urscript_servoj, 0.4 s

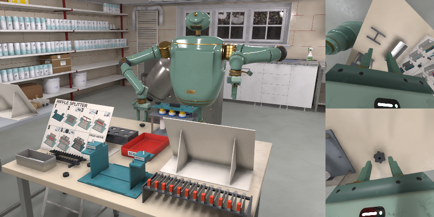R joints 57 63 -102 114 -146 71 46, 295 -301 57, 0 0 -100, -3 -100 0, 48. L joints 100 74 -104 126 121 -102 11, 342 324 299, 0 0 -100, 96 30 0, 40. Torso joints 504. Base. Camera 1939 570 663, -88 -38 -27, -40 92 1
servoj([0.9923, 1.0954, -1.7789, 1.9976, -2.5497, 1.2351, 0.7989]) # right
rq_move(144) # right
servoj([1.7537, 1.2885, -1.8096, 2.2063, 2.1073, -1.7781, 0.1954]) # left
rq_move(163) # left
set_torso([0.504])
set_base([0.000, 0.000, 0.0000])

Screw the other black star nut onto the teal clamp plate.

servoj([0.9329, 1.0466, -1.7777, 1.9125, -2.5642, 1.1727, 0.8188]) # right
